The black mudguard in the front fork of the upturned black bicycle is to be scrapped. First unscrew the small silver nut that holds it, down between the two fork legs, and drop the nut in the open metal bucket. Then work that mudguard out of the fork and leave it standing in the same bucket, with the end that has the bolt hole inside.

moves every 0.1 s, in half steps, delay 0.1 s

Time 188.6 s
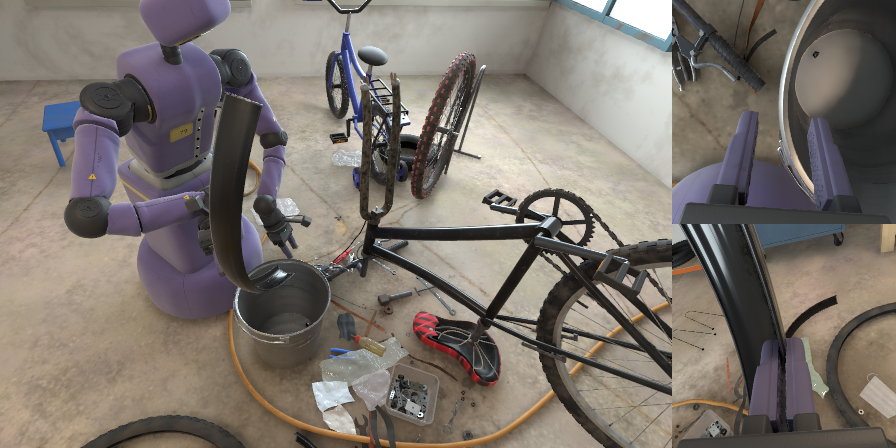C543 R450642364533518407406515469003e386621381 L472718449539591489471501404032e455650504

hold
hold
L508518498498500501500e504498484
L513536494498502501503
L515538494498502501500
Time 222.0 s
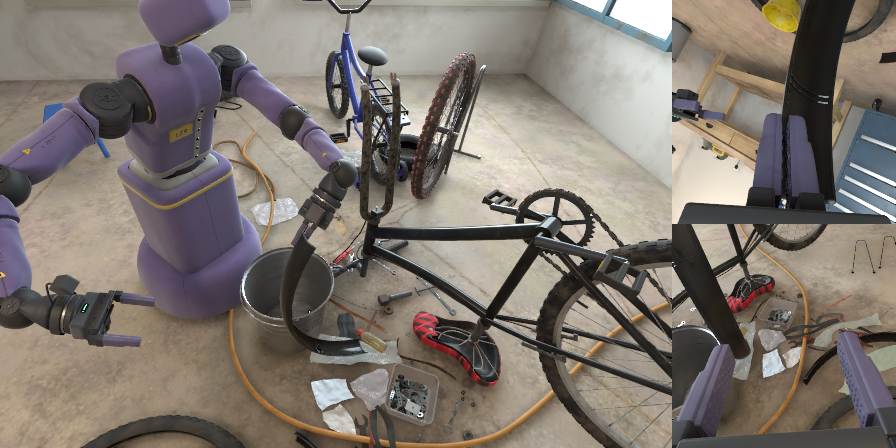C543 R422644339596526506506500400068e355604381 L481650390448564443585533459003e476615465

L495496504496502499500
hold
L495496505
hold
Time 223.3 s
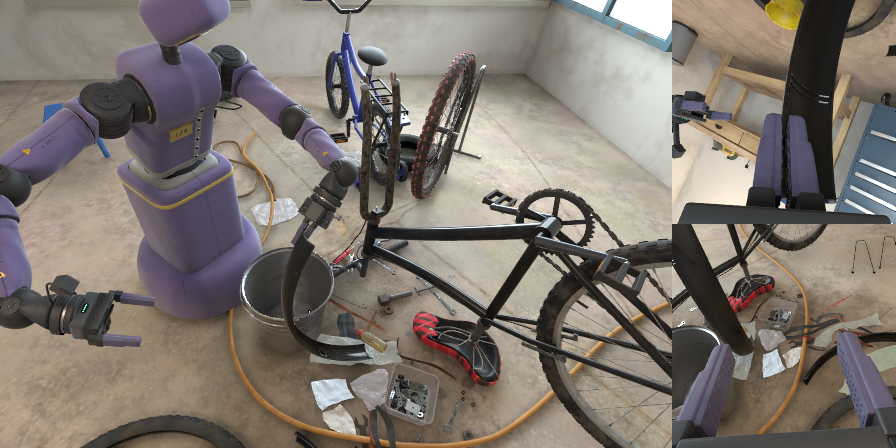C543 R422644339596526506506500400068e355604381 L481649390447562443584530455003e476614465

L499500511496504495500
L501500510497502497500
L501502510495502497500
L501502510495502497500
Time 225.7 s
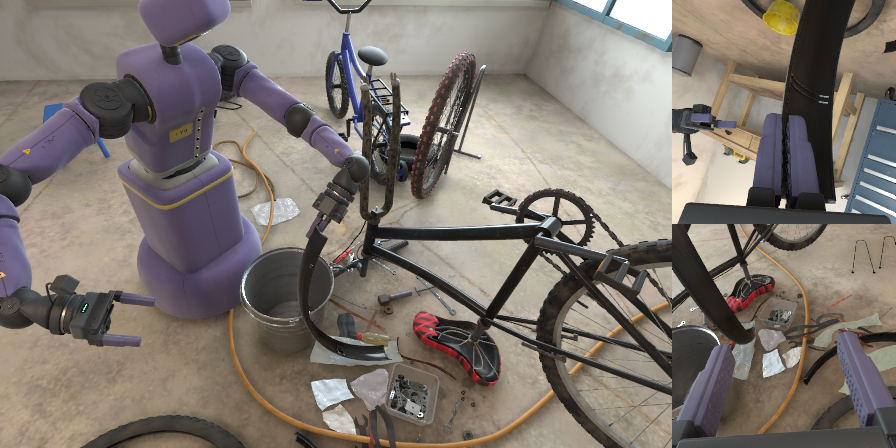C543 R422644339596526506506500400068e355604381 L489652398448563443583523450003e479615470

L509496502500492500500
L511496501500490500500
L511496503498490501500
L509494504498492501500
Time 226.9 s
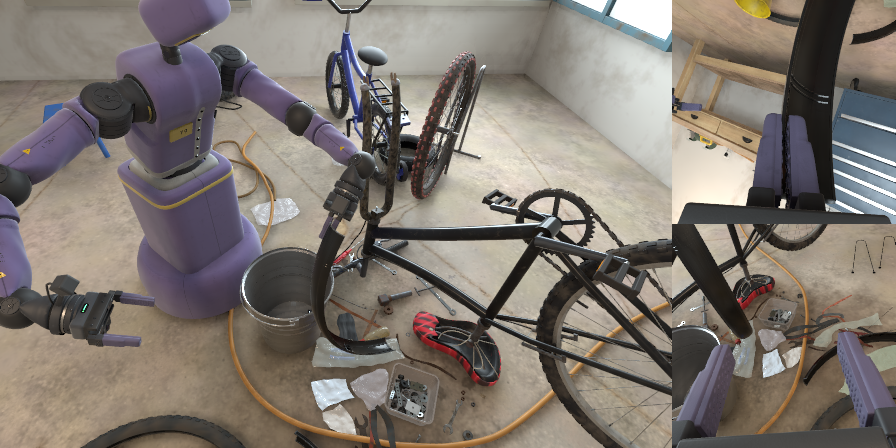C543 R422644339596526506506500400068e355604381 L497651397457562434590525465003e480614471

L505494505500492500500
L504492505498492501500
L506492507499494502500
hold
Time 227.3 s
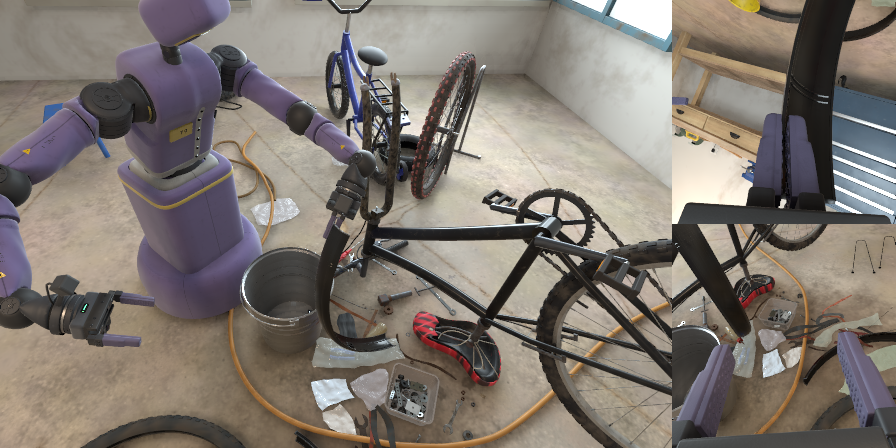C543 R422644339596526506506500400068e355604381 L499650397461562432592526470003e480615472

hold
L495496505499498498500
L495496505
hold
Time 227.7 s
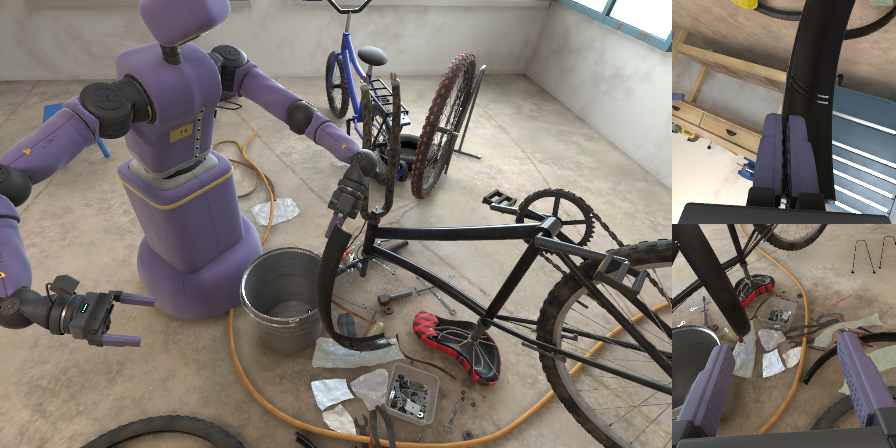C543 R422644339596526506506500400068e355604381 L500650397462562431592526472003e480614472

hold
L493488498
L492480492498498501500
L488476485498496501500
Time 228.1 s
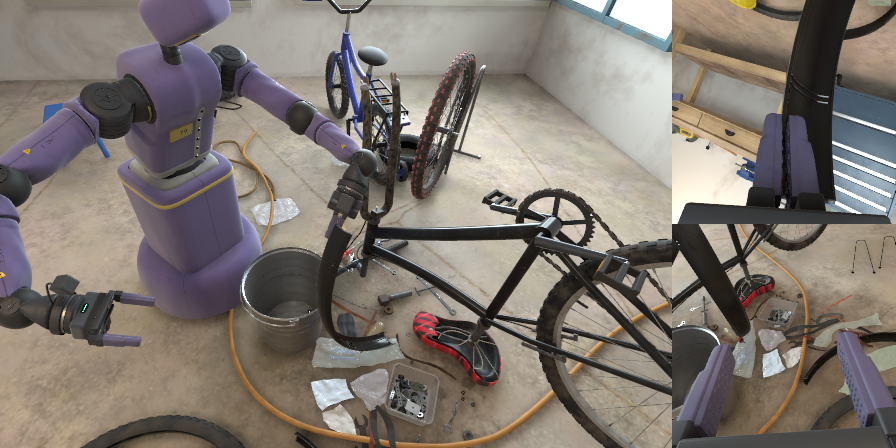C543 R422644339596526506506500400068e355604381 L499649396461562431592527472003e480613471

L485476477498494501500
L482476472496494501500
L479476470496492501500
L479476470496492501500
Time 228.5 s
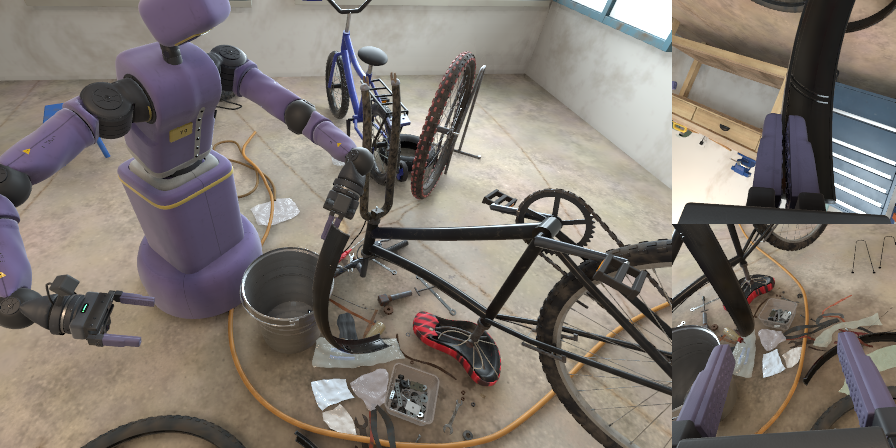C543 R422644339596526506506500400068e355604381 L497645390463561430593528475003e479612468

L479476470496492501500
L479480470497490503500
L480486472499488502500
L478490473497488503500
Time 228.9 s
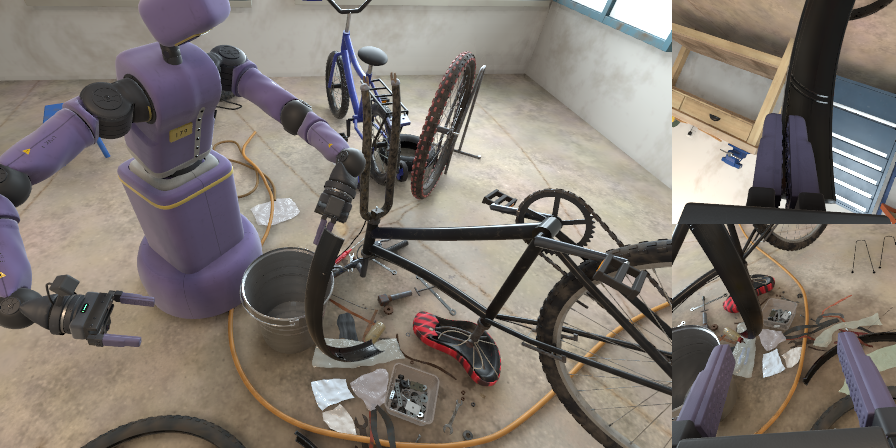C543 R422644339596526506506500400068e355604381 L493641382467559427594529482003e477610464

L479490475497490503500
L480494481499490502500
L484502488500490500500
L488508495498492501500
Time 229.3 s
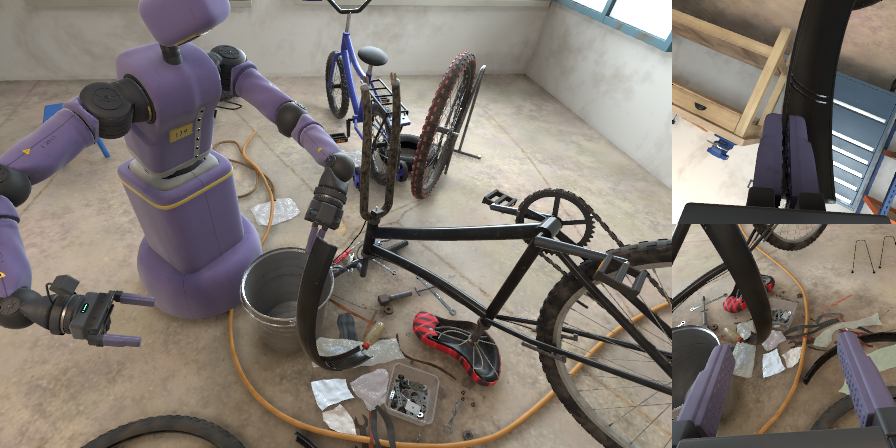C543 R422644339596526506506500400068e355604381 L489640375473558423594532490003e474611461

L489510499499494502500
L492512502501496502500
L497512503500496500500
L497510505500496500500
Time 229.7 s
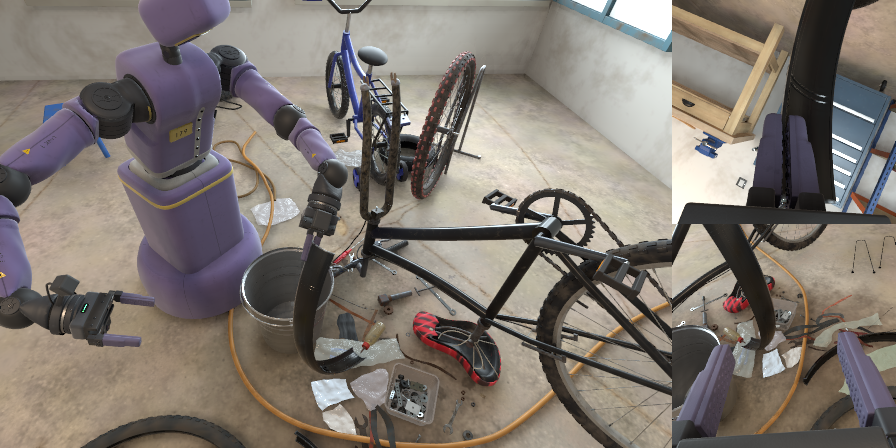C543 R422644339596526506506500400068e355604381 L488643373475557422594533494003e473612460

L498510509500496500500
hold
L498498509
hold
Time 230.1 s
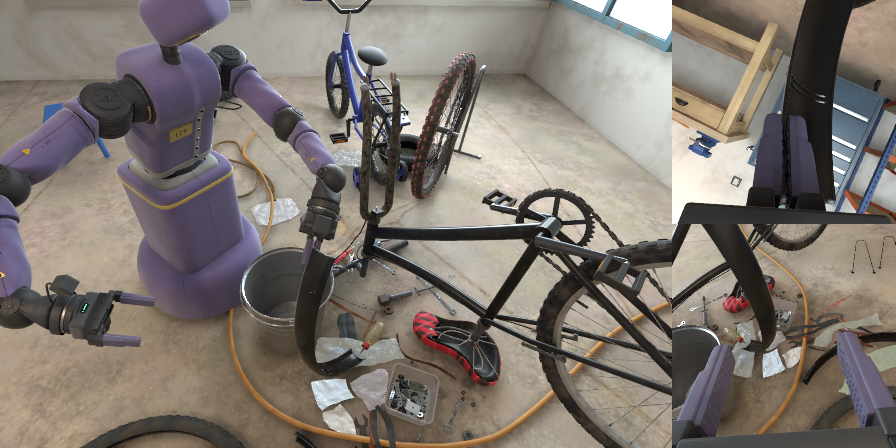C543 R422644339596526506506500400068e355604381 L489646373477557422594533496003e473613461

hold
L501498510
L503498512
L504500514
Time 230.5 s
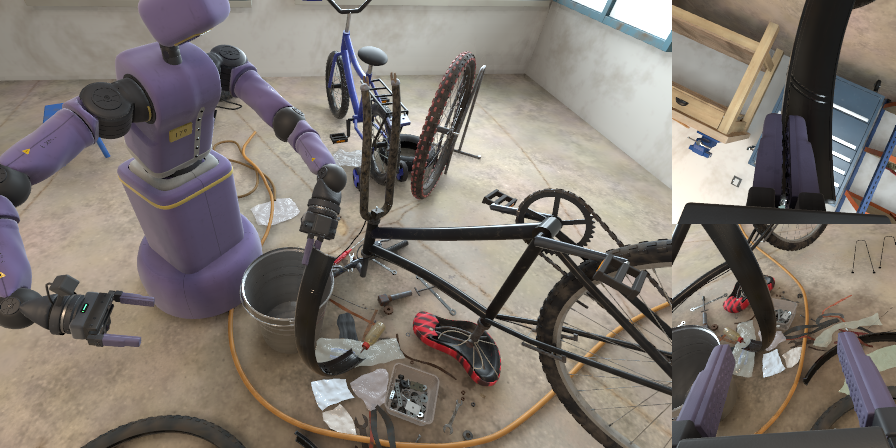C543 R422644339596526506506500400068e355604381 L489646374476557421594533496003e473613461

L506502515
L506504515
L506506513
L506508513
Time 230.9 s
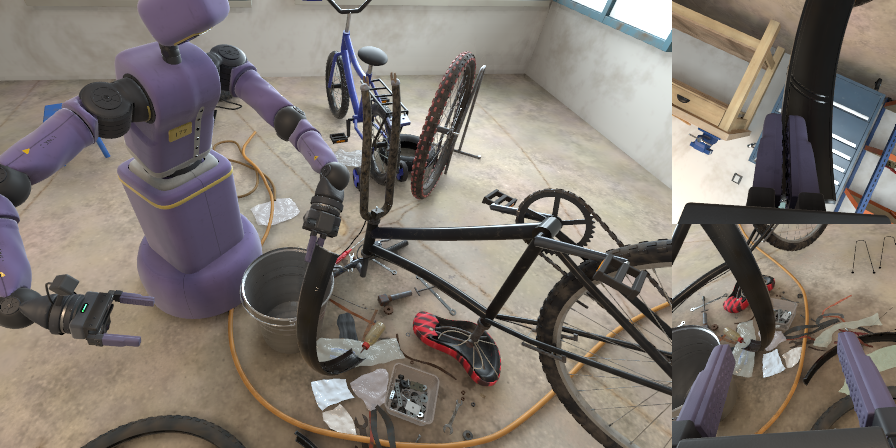C543 R422644339596526506506500400068e355604381 L490645375476556421594534495003e474614462

L508510514
L508510514
L508512514505500496500
L508514514
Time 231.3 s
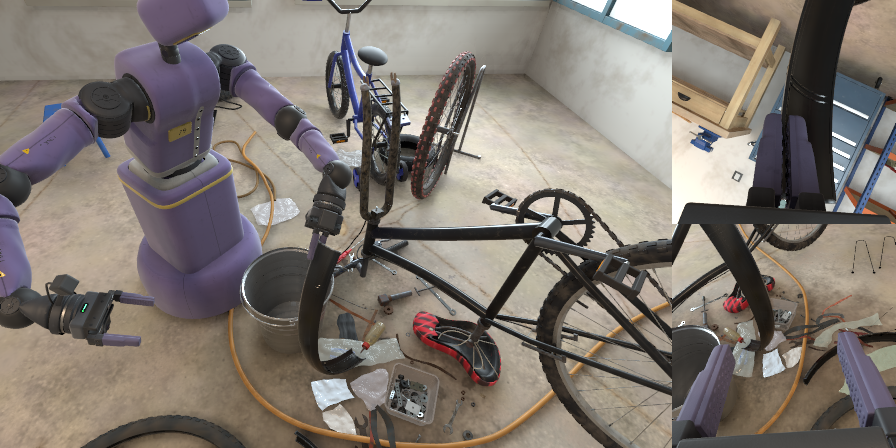C543 R422644339596526506506500400068e355604381 L491645376476556420594534495003e474614462

L508514514
hold
L505516509
hold
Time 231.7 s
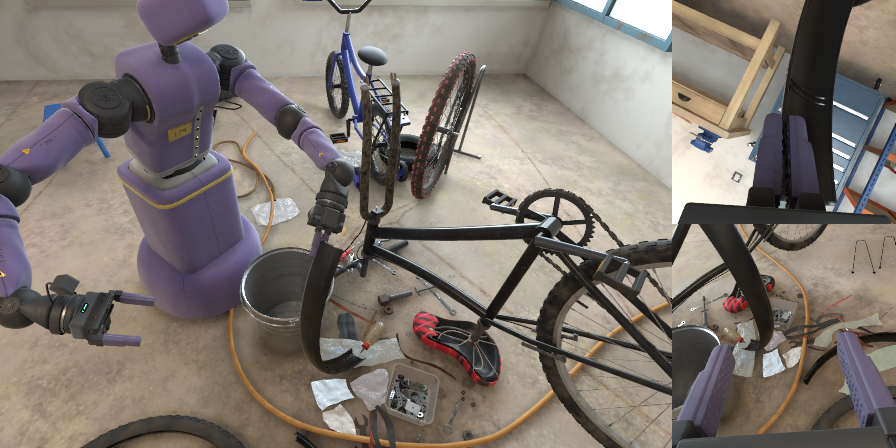C543 R422644339596526506506500400068e355604381 L492645378475556421594534495003e475613463

hold
L502514508
hold
L497512503
L491510496
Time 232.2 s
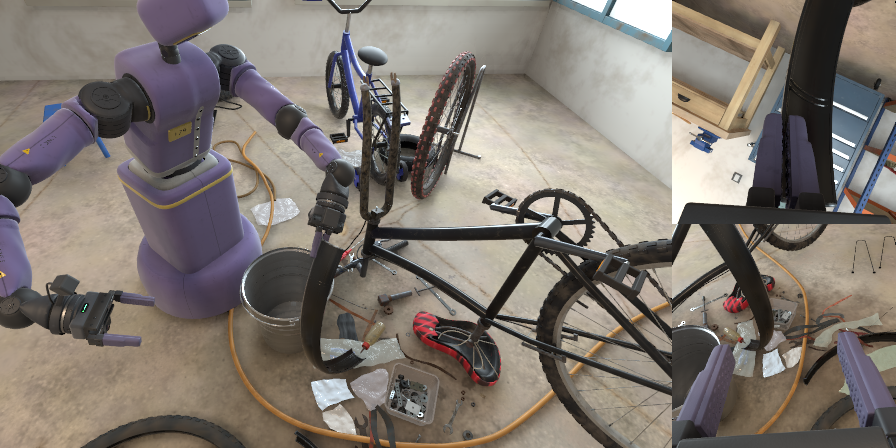C543 R422644339596526506506500400068e355604381 L492645377475556421594534495003e474613462

L488508493
R499496502 L486504494
L484500494499500498500
L484496494
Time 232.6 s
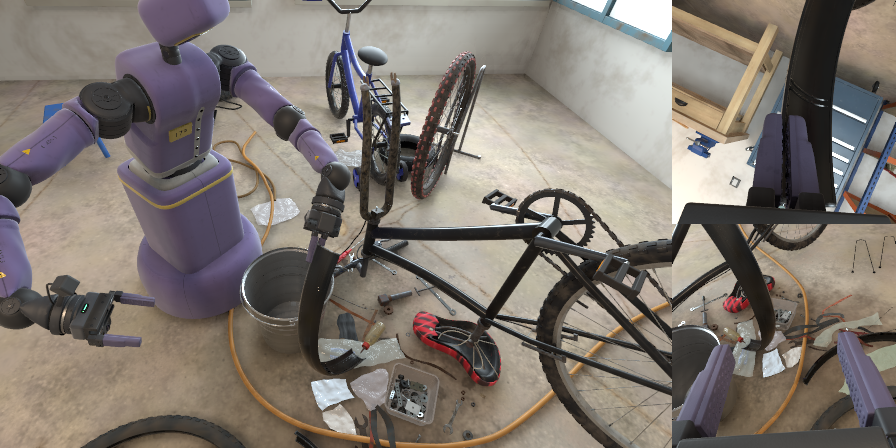C543 R422644339596526506506500400068e355604381 L490646375476558422594534496003e473613461

L487494497
hold
L494494508498498501500
hold
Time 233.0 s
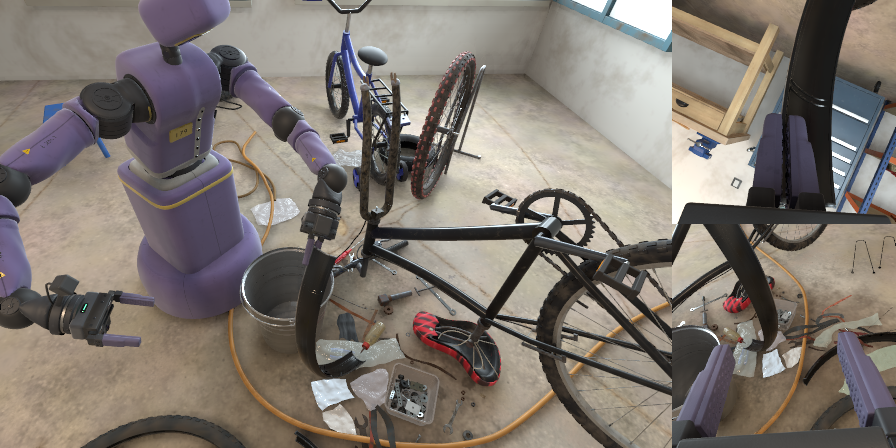C543 R422644339596526506506500400068e355604381 L489646373476558422594533496003e472613460

hold
L495494505499502498500
L493494506
L496496507500502500500
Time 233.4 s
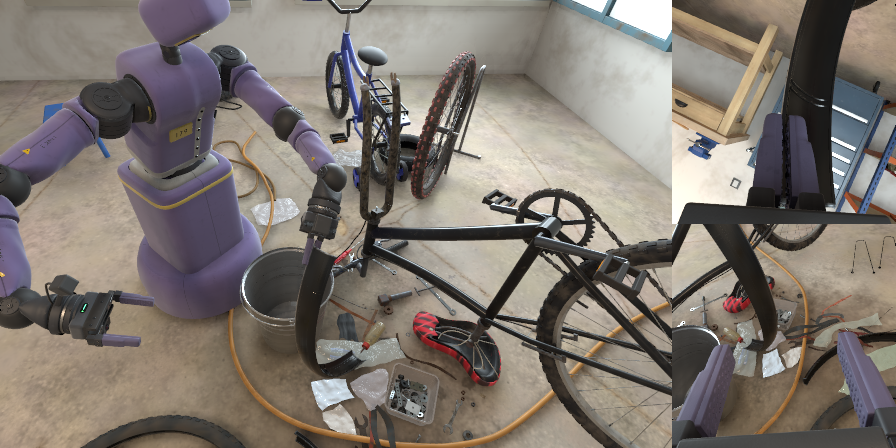C543 R422644339596526506506500400068e354604381 L489645373476558422594533496003e473613460

L499496511
L502496514
L504496515500500500500
L504496514
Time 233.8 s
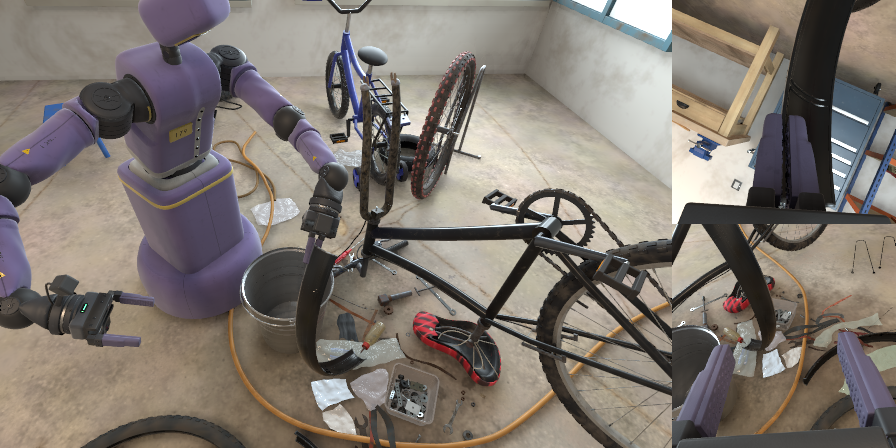C543 R422644339596526506506500400068e355604381 L490646374476558423594533495003e473613460

L501496512
L503496512
L504498514
L502496514
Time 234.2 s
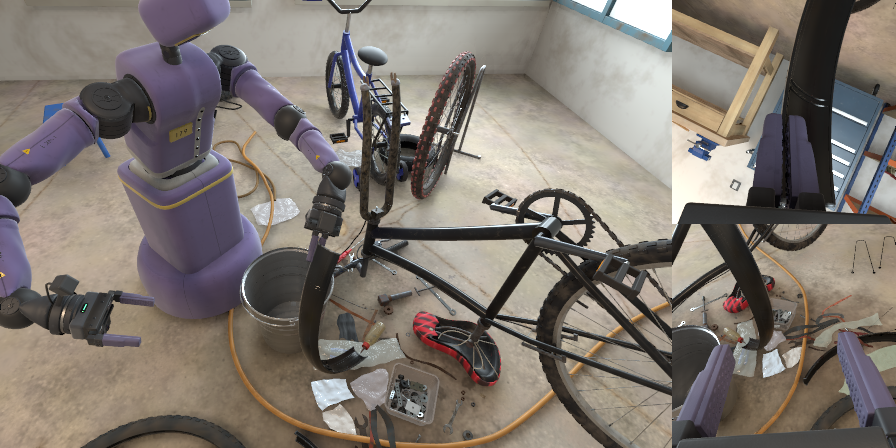C543 R422644339596526506506500400068e355604381 L491646376475559423594534496003e473612461

L502496514502498499500
L504498514
L503498512499500498500
hold
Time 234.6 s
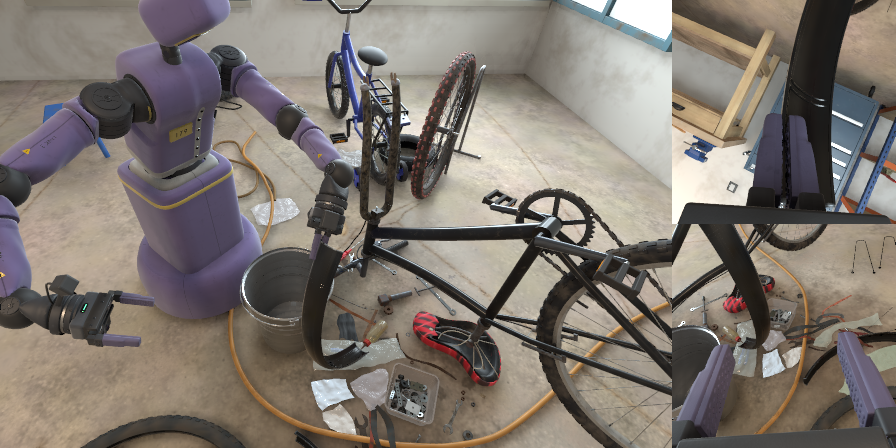C543 R422644339596526506506500400068e355604381 L493646377476560423594533496003e474612462

hold
hold
hold
L496494507
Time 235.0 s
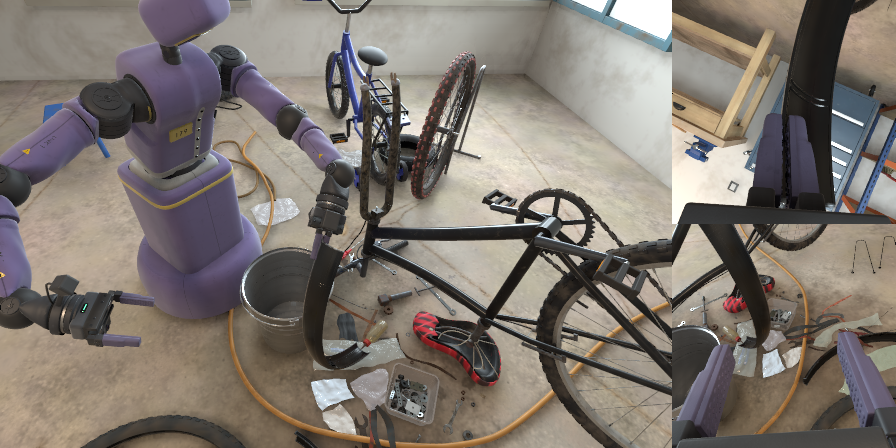C543 R422644339596526506506500400068e355604381 L493646377476560423594533496003e474612462

hold
L496496507
hold
hold
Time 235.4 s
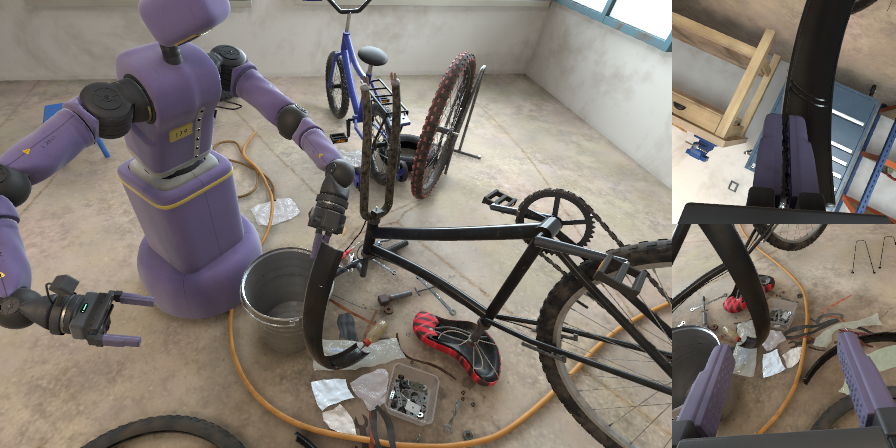C543 R422644339596526506506500400068e355604381 L493646378476559423594533496003e475613462

L494498508
L492500510500502500500
L495500512500504500500
L496498509
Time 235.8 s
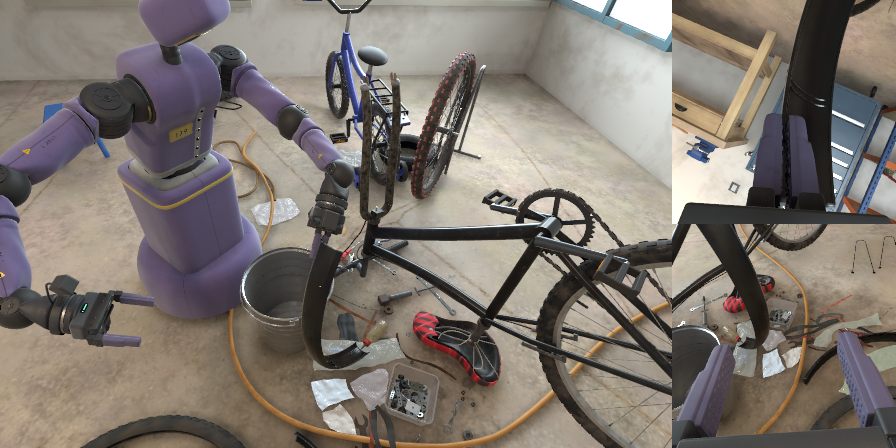C543 R422644339596526506506500400068e355604381 L492647378474560424594534495003e475613463

L498498509
L499498513
L501496512
L501496512
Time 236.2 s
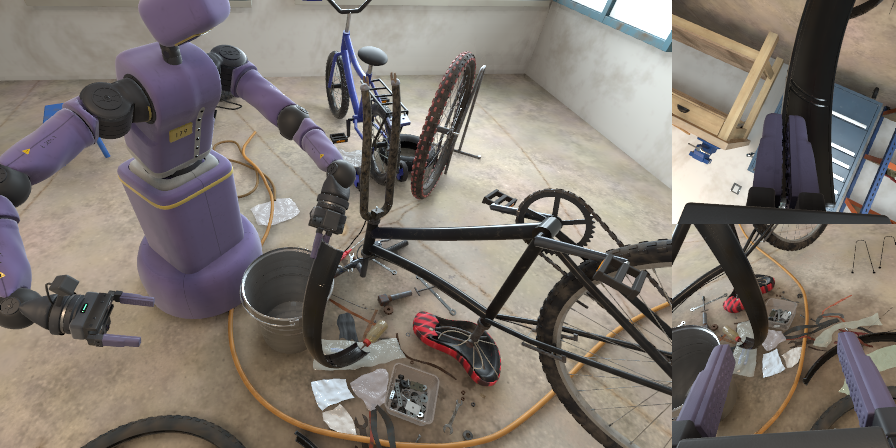C543 R422644339596526506506500400068e355604381 L493647379474560424594534495003e475613463

L501496510500500500500
L501496510
L498496509
hold
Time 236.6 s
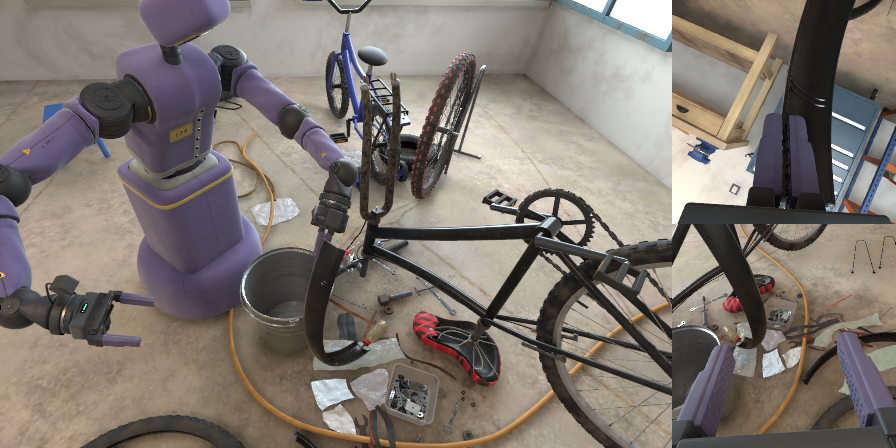C543 R422644339596526506506500400068e355604381 L494647380474560424594534495003e475613464

hold
hold
hold
L498490507
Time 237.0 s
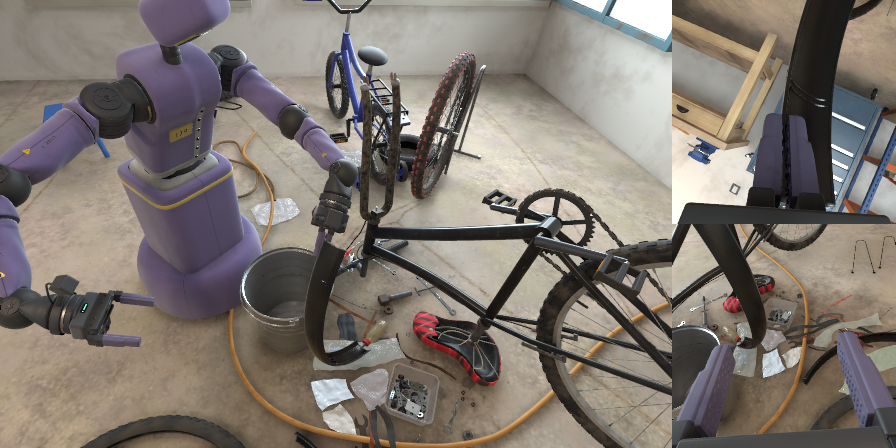C543 R422644339596526506506500400068e355604381 L494647380474560424594534495003e476613464

L498486507
L498484507499502498500
L498482507
L498480507500500500500
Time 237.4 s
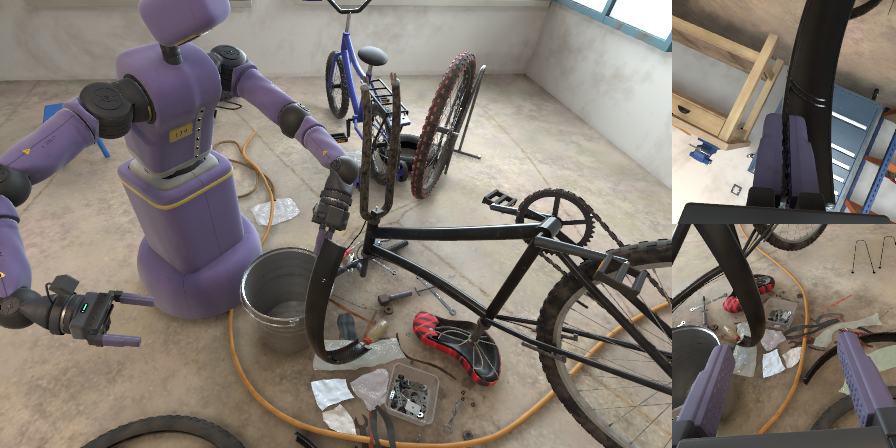C543 R422644339596526506506500400068e355604381 L494645380474560425594534494003e476612464

L498478507500500500500
L500478508
L500478508
L500478508500502500500
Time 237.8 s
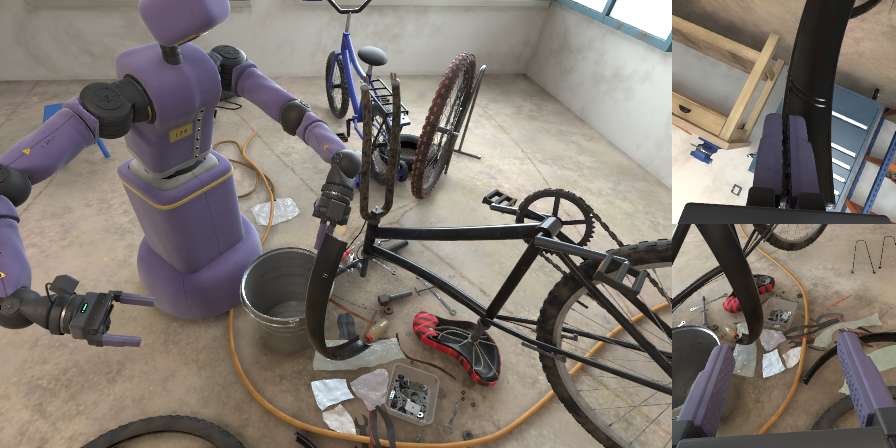C543 R422644339596526506506500400068e355604381 L495641381473561425594534494003e477611464

L500478508
L500478508
L501478510
L501478512499502498500
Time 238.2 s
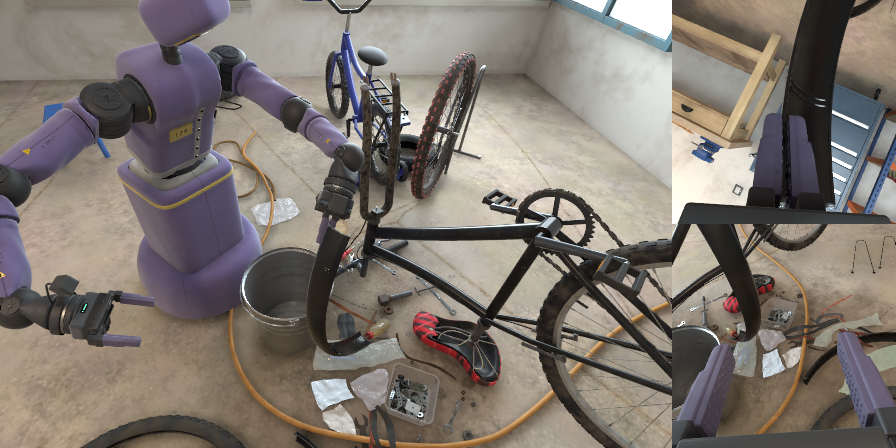C543 R422644339596526506506500400068e355604381 L496637381472561426594535494003e478608464

L501478512
L501480510
L501480512498502501500
L503480512
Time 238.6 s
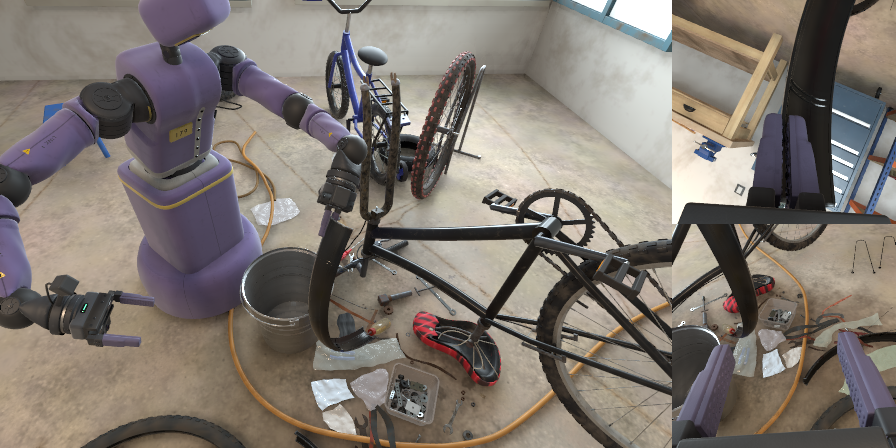C543 R422644339596526506506500400068e355604381 L497634383472561426594534492003e478606465

L503480512
L501484512
L502484514
L504484514
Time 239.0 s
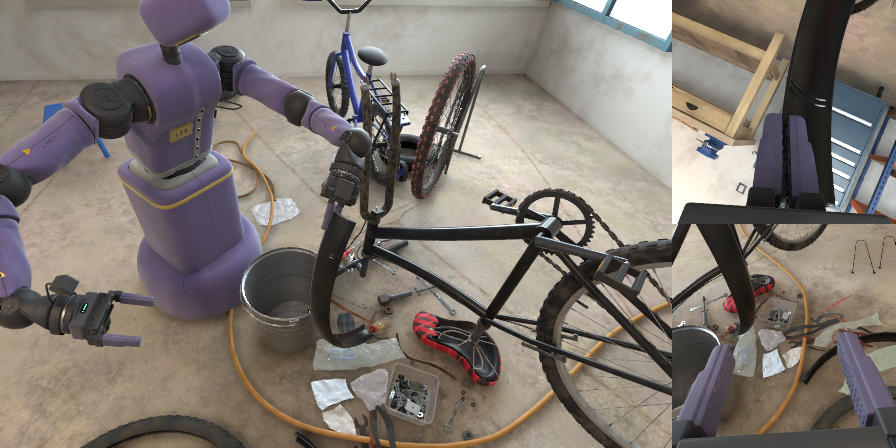C543 R422644339596526506506500400068e355604381 L498630384471561426593535492003e479604466

L501486512
L498492509500500500500
L498496507
hold
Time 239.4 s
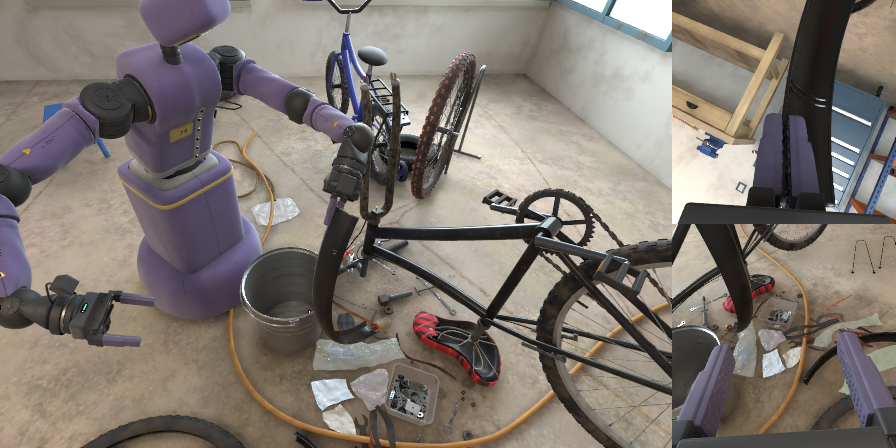C543 R422644339596526506506500400068e355604381 L499629385471561427593535492003e480603466

L495496505499500498500
hold
hold
hold
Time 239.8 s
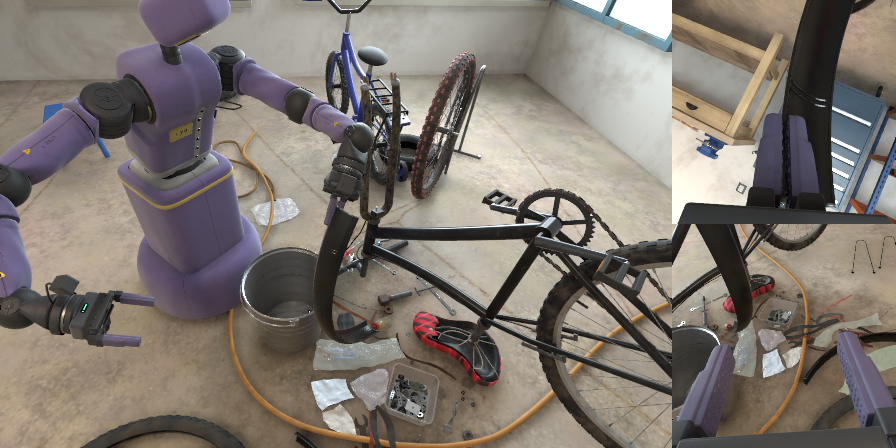C543 R422644339596526506506500400068e355604381 L499629385471562427594534492003e480603466

L499494511
L501490512
L501488512
L501488512
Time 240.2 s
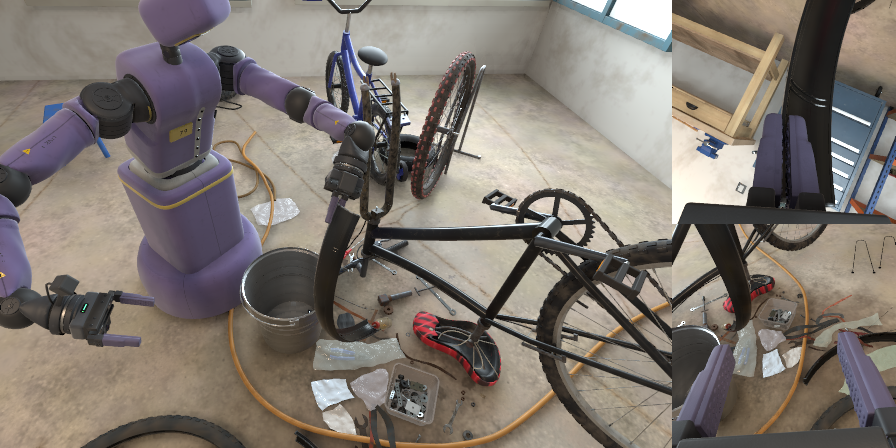C543 R422644339596526506506500400068e355604381 L500628386471562427594534492003e480603466

L504488515499502498500
L505486517
L505486517
L503488518
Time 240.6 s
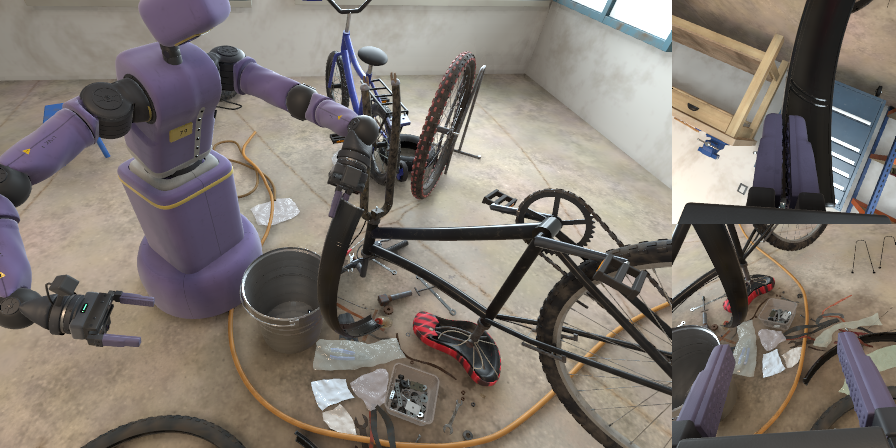C543 R422644339596526506506500400068e355604381 L502626388471562428594534491003e481602467

L505488517500502500500
L504490515
L502490514
L503490518499500498500
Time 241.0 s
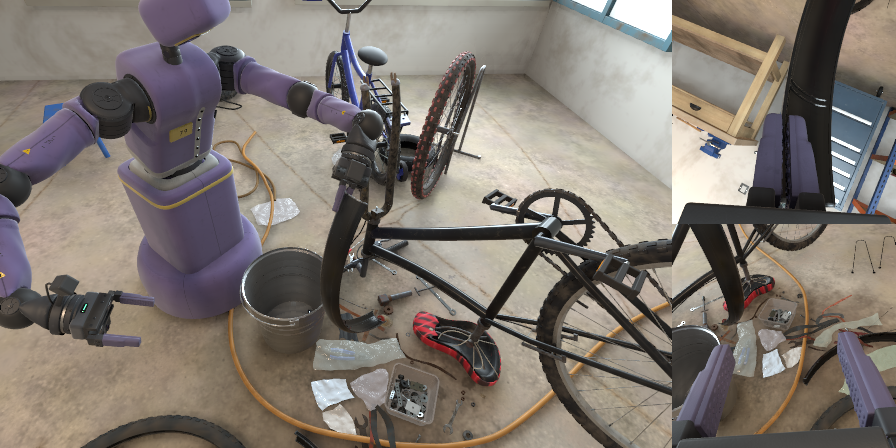C543 R422644339596526506506500400068e355604381 L504624391470562428594534490003e482600468

L502492516
L502494514
L502494514
L502494514
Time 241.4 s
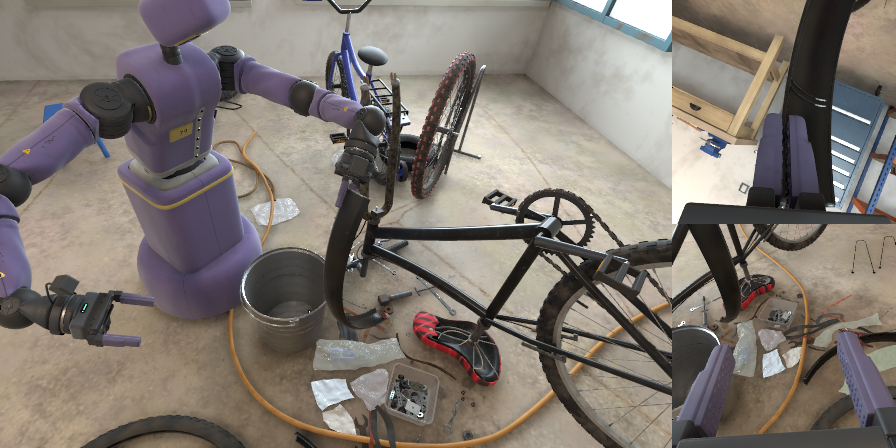C543 R422644339596526506506500400068e355604381 L505623392470563428594534490003e482600469

L501494512
L499494513
L499494513
L499496513
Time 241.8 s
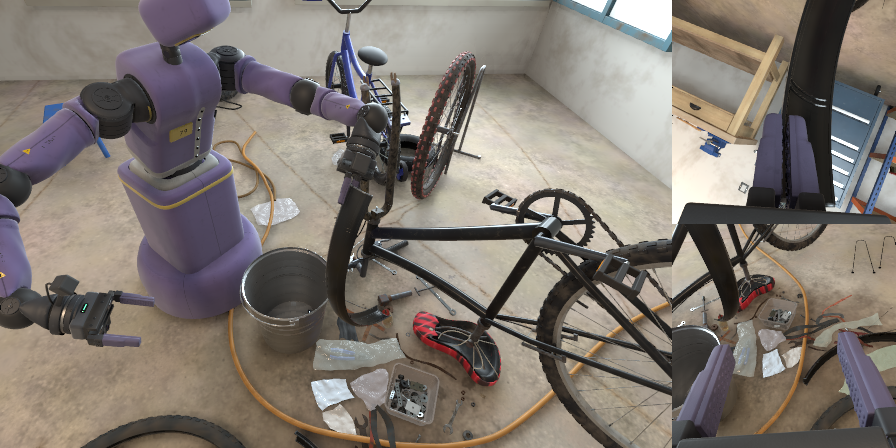C543 R422644339596526506506500400068e355604381 L506622394470563428594534490003e483600471

L501496512
L501496510
L501494510499502498500
L499496513
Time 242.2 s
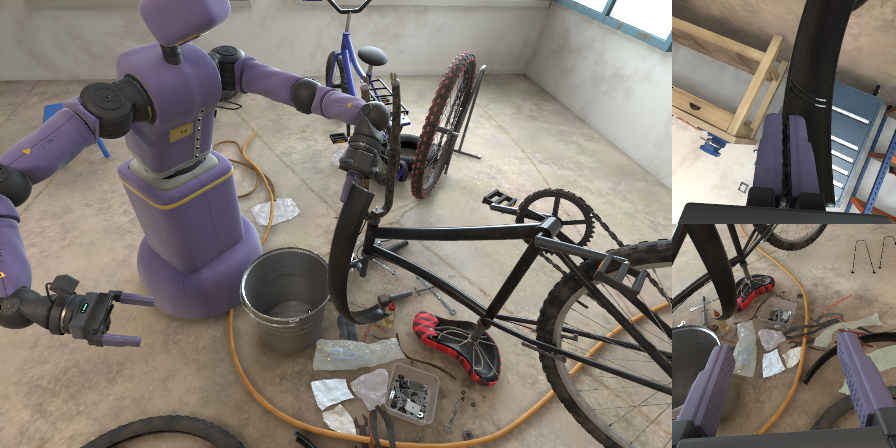C543 R422644339596526506506500400068e355604381 L507622396470563428594533490003e483599471

L499496513
L499496513
L499496511
L499496511
